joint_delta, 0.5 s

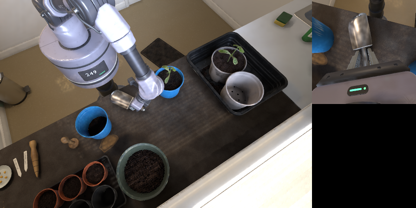R joints -20 58 92 -29 63 -20, 421 97 938, -30 -29 -91, -54 84 -9, 29. Torso joints 277. Camera 780 52 1712, -36 17 -92, 50 86 -4

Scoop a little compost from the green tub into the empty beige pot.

R501506503502487506471
